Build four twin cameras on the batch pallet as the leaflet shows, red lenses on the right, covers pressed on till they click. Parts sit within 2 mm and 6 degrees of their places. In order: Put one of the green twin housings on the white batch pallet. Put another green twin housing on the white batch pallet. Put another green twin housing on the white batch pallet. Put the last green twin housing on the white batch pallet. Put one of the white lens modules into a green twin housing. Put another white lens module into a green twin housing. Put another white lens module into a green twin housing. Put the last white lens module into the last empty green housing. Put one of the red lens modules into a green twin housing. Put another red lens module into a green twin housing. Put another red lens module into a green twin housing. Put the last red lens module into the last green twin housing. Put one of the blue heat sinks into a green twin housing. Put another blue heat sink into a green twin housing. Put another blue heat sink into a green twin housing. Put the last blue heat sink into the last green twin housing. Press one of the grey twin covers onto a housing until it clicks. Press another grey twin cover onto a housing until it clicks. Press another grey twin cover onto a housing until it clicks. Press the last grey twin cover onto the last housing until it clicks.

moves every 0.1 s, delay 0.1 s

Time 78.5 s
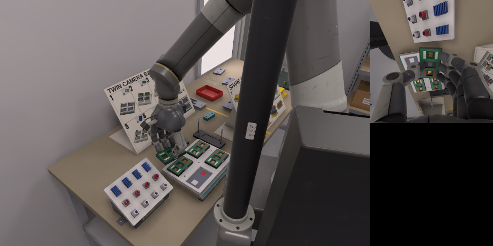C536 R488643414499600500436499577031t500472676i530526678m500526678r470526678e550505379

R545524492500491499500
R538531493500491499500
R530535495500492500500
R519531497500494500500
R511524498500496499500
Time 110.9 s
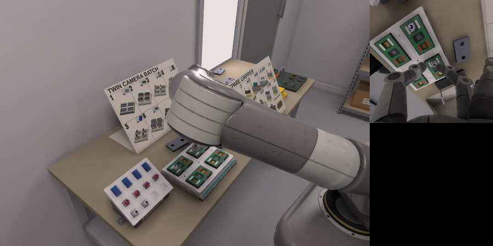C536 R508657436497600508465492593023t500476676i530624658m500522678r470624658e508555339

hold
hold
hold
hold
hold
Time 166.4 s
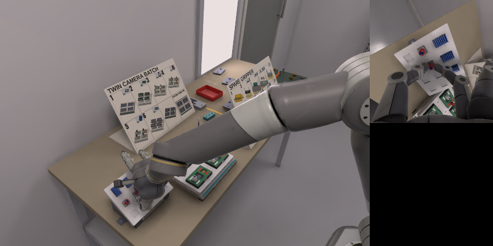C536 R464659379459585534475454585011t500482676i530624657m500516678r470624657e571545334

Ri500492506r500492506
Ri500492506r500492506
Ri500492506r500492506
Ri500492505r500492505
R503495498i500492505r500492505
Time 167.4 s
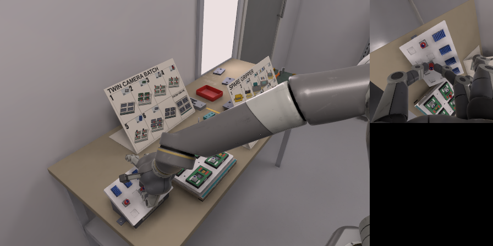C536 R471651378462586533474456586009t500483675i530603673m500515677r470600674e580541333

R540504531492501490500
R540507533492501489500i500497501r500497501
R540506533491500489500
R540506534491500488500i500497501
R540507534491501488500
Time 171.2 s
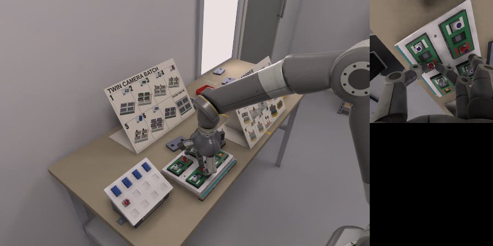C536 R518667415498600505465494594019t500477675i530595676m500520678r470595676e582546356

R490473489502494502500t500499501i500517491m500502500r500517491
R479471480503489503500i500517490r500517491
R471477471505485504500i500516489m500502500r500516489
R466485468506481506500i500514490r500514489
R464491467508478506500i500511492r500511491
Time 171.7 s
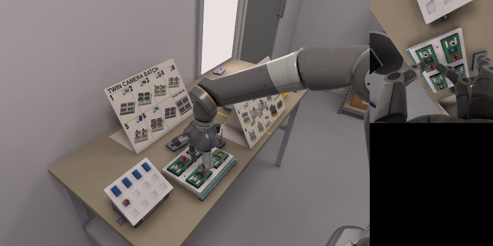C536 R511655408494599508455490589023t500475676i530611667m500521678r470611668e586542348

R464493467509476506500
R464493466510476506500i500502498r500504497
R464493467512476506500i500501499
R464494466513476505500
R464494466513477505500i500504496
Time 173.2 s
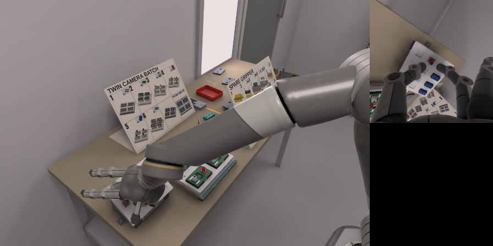C536 R460653368457585530411454504024t500475676i530622659m500522678r470625657e574544336

hold
R500500500
R499501500
R497506502
R495510504501499500500
R494511505
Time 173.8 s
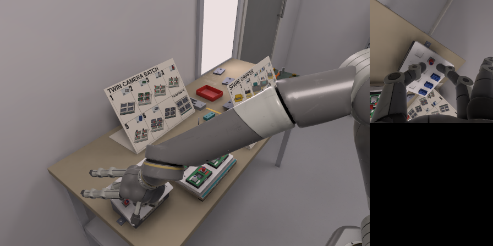C536 R460654368457585530411454504024t500475676i530622659m500522678r470625657e574544336

R495509503500500500500
R497507502
R498505502
R499503502
hold
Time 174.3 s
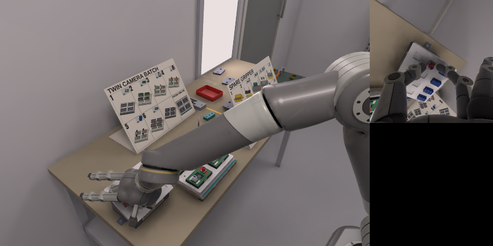C536 R457659370457585531411454503024t500475676i530622659m500522678r470625657e570546338

hold
hold
Rt500505500i500503498m500495500
hold
Rt500505500
Rt500505500m500495500
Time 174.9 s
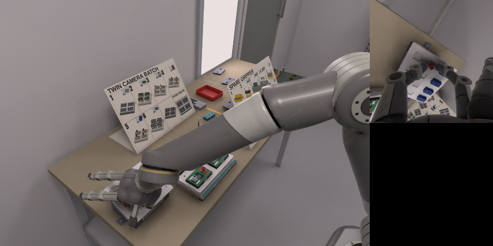C536 R457659370457585531411454503018t500478676i530623658m500519678r470625657e569546338

Rt500505500m500495500
Rt500505500m500495500
Rt500501499m500498499
Rt500504498i500497503m500493497r500496503
Rt500507497i500493506m500488495r500493506
Rt500508497i500493506m500487495r500493506
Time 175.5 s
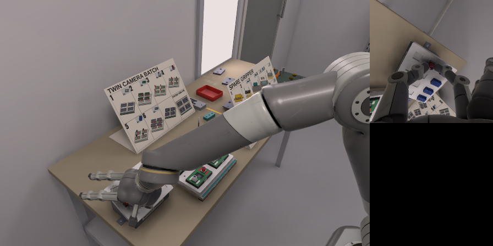C536 R457659370457585531411454503010t500482676i530624658m500515678r470623659e569546338

Rt500509497i500492506m500487495r500492506
Ri500492506r500492506
Ri500492506r500492506
Ri500492505r500492505
Ri500492505r500492505
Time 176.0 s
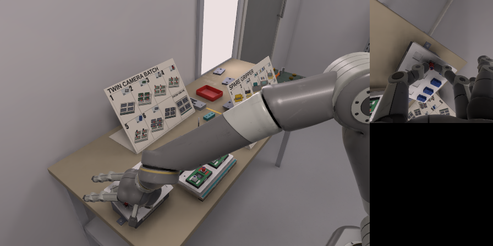C536 R457659370457585531411454503009t500483676i530612667m500515678r470612667e569546338

R503494498i500492505r500492505
R508484494i500492505r500492505
R518478498499500499500i500492504r500492504
R531477509498500498500
R539483521497500496500
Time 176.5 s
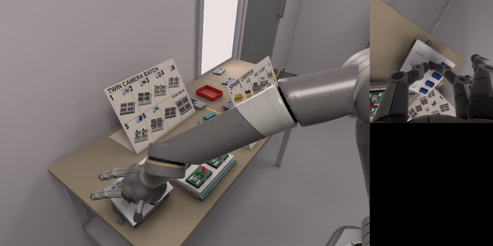C536 R463652370457585530411454504009t500483676i530599674m500515678r470599675e575543336

R541491530496500495500i500496502r500497501
R540499536495500494500
R540503539495501493500
R540504539494501493500
R538504539494500493500
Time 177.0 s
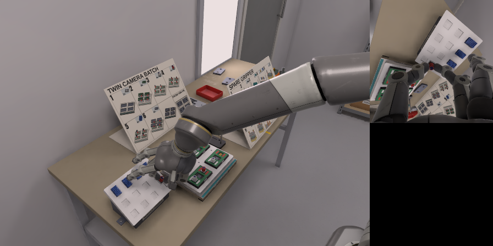C536 R485649388466591524407464507009t500483676i530595677m500515678r470595676e589539339

R538504539494500493500
R539504538494501492500
R539504538494501492500
R538504539495500492500
R538504539495500493500
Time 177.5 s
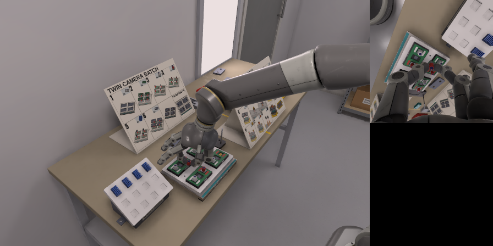C536 R507652409479597513403478511009t500483676i530594677m500515678r470595676e593540347

R539504538495501493500
R539504538495501493500e504508525
R538506539495501494500
R537510538496501495500
R533515534497500495500
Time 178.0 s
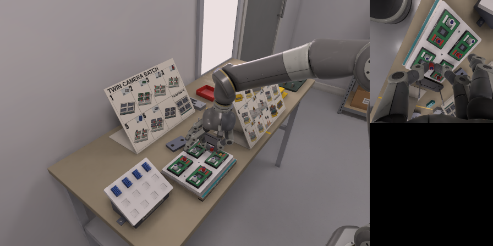C536 R526654428490599505401489513009t500483676i530594677m500515678r470595676e595544359

R524520525498500496500
R511524512
R503520503
hold
hold
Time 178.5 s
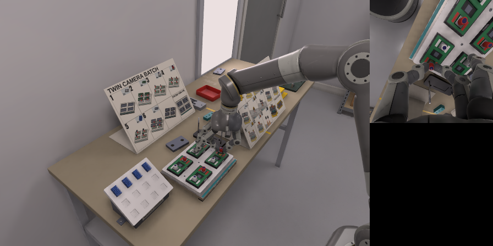C536 R536664439495600501401495513009t500483676i530594677m500515678r470595676e594549369

R500499500
hold
hold
R500502500
R500504500
R500505499
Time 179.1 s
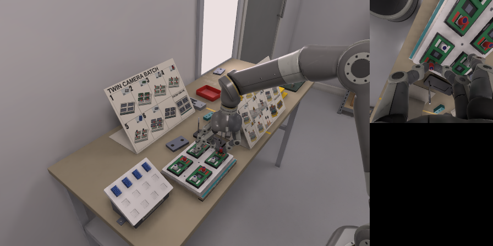C536 R536665439495600501401495513009t500483676i530594677m500515678r470595676e594549369

R500505499
R500504500
R500503500
hold
R500501500
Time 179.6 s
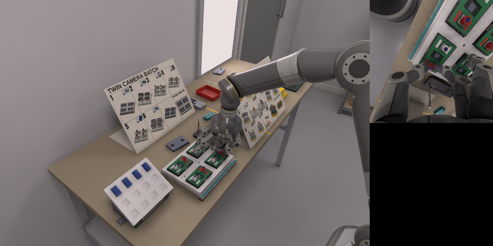C536 R536667438495600501401495513008t500483676i530594677m500515678r470595676e593550370

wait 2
Rt500504499m500493498
R500500500t500499500m500499500
Rt500498500m500501500
Rt500497500m500502500
Rt500496500m500504499
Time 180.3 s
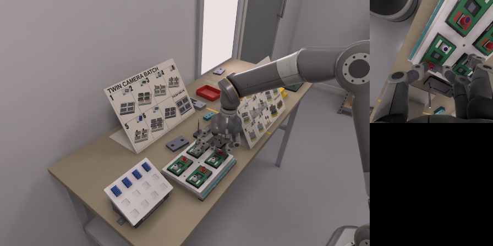C536 R536667438495600501401495513011t500482676i530594677m500516679r470595676e593550370

Rt500494500i500509496m500506499r500508496
Rt500493500i500517491m500505500r500518490
Rt500493500i500518489r500520488
R500497500t500494500i500515490r500519488
R500489500i500513490r500513490
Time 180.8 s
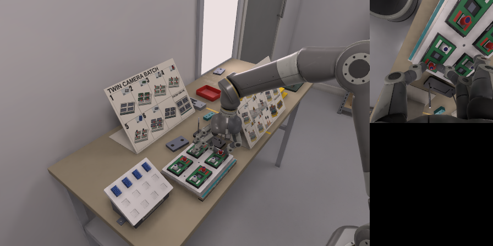C536 R536667438495600501401495513023t500476675i530608670m500522678r470610668e594550370

R500482500t500500501i500512491r500509493
R500480500t500502500
R500484500i500505496
R500492500t500502500r500501499
hold
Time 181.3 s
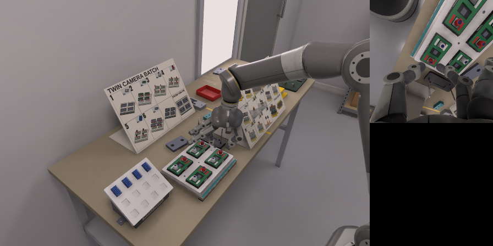C536 R536659438495600501401494513025t500474676i530624658m500522678r470624658e595548367

hold
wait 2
Rt500493503m500507502
Rt500477506m500527506
Rt500453505m500550504
Rt500440499m500556499
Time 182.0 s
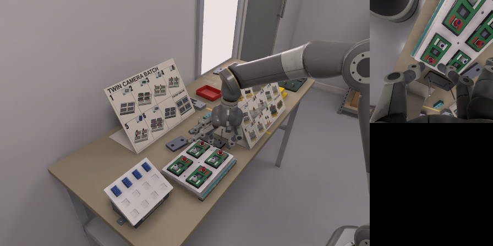C536 R536659438495600501401495513038t500469678i530625657m500530681r470625657e595548367

Rt500452495m500544494
Rt500472494
Rt500485495
hold
R501499500t500499498m500499499
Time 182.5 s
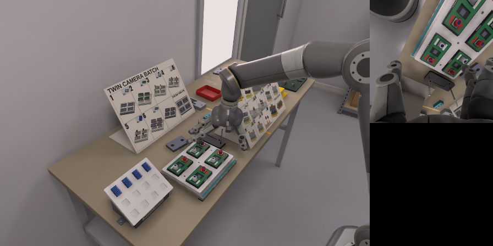C536 R536659438495600501401495513152t500411678i530625657m500589679r470625657e595548367

R501491500t500511499m500490500
R500481499t500512499m500488500
R490474493501502501500t500509499m500489500
R477473485502505503500t500508499m500489499
R466478478503507505500t500508500m500489500
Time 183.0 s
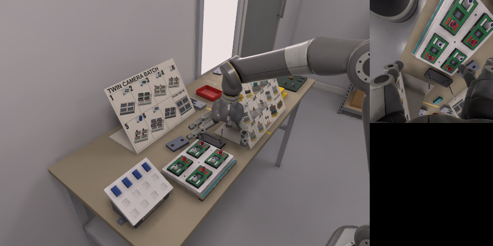C536 R535651437494600502401494514135t500419676i530625657m500578678r470625657e595546363

R460487474504508506500t500507500m500489500
R457493473505510508500t500507500m500488500
R456496473505511509500t500507500m500488500
R457497472505512510500t500508500m500488500
R457497473505512511500t500508499m500488500
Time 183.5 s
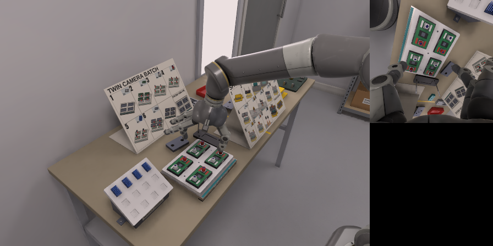C536 R516644425484598511406482528111t500428676i530625657m500562678r470625657e593542353

R457497473504511511500t500509500m500488498
R457497473504511511500t500509500m500488493
R456499473504510511500t500509500m500488487
R456500474503509511500t500510500m500488484
R457504477502507509500t500510500m500489489
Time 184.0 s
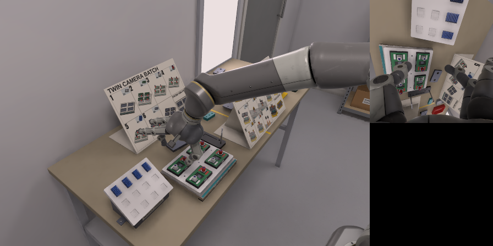C536 R489643409468592525422460547078t500440676i530625657m500541672r470625657e589540345

R459509481502506507500t500510498m500497494
R469514491502504505500t500511491m500497498
R482518501t500512487m500497499
R493513505t500512484
R498505502t500512488
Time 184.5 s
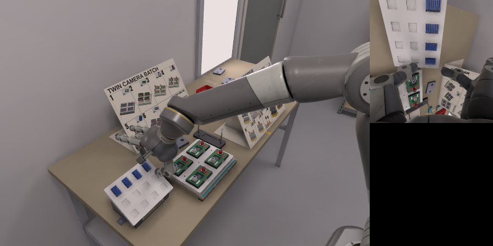C536 R471648402461587530431451553052t500456670i530625657m500531660r470625657e578544345

R500500500t500507497i500499500m500495498r500499501
Rt500495504i500500499m500499500r500500499
Rt500497500i500501499r500500499
Rt500500498m500502501r500501499
Rt500504497
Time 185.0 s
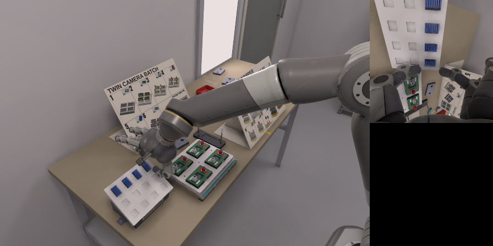C536 R470650402461587531431450553042t500463661i530624657m500528659r470624657e578544346

Ri500499501
R498505502
R496511504t500502499
R495512504
R496509503
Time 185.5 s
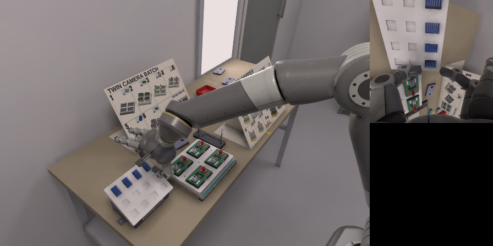C536 R469652403461587530431450553039t500467658i530625657m500529660r470625656e576545347

R497507503t500501500
R498506503
hold
hold
R500500500
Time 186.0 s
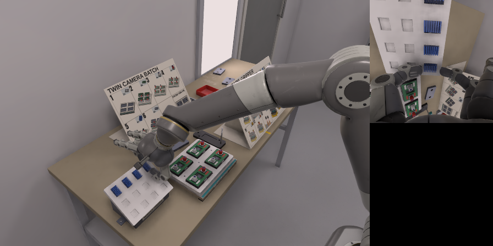C536 R467656404461587530431450553038t500468658i530625657m500529660r470625656e573547348

hold
hold
hold
Rt500505500m500495500
hold
Rt500505500
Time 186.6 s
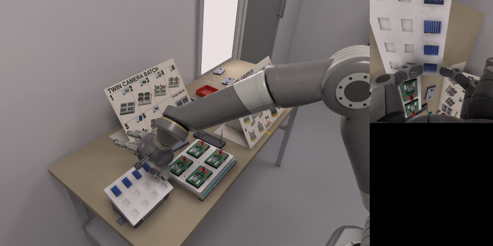C536 R467656404461587531431450553034t500470658i530625657m500527660r470625656e573547348

Rt500504500m500495500
Rm500495500
Rt500503500
Rt500497500m500495500
Rm500499500
Rt500501499i500498502m500498499r500497502
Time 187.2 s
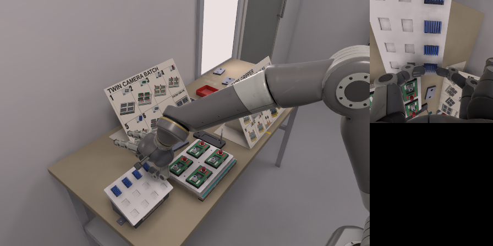C536 R467656404461587531431450553023t500474658i530625657m500520660r470625656e573547348

Ri500494505m500498499r500493506
Rt500504499i500493506m500497499r500493506
Ri500494505r500494505
Ri500493505r500493505
R500500500r500492506
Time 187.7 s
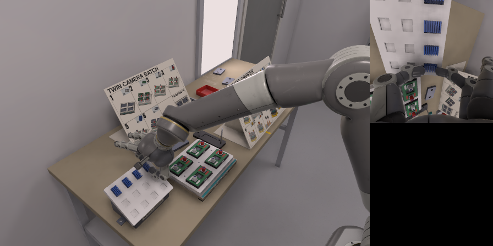C536 R467656404461587531431450553022t500474658i530619662m500519660r470619662e573547348

R500499500i500495503
R500498499i500496503r500496503
R501497499
R503494498
R504492497
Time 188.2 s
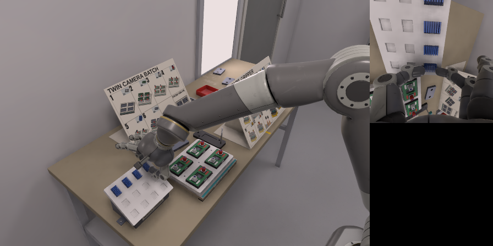C536 R468655404461587531431450553022t500474658i530611667m500519660r470610668e574547348

R505489496
R505489497
R503494498
hold
hold
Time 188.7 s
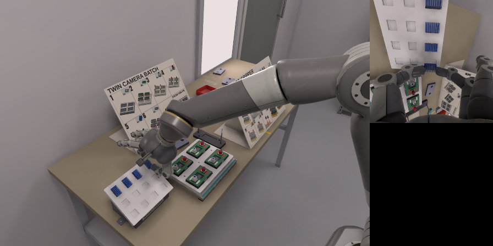C536 R470650403461587531431450553022t500474658i530610668m500519660r470610668e577545346

hold
R507496502499500499500
R514494505497500497500
R521500513494500493500
R525509521492500490500
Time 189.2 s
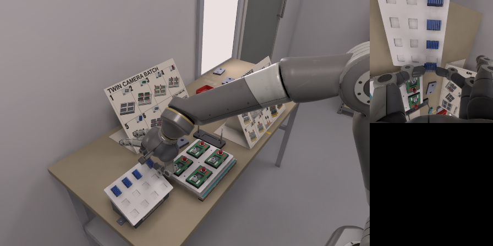C536 R473649403463588529430453554022t500474658i530610668m500519660r470610668e579544346

R524514524490500488500
R523513522490500487500
R521514521490500487500
R521516521490500487500
R522518523490500487500e488523530
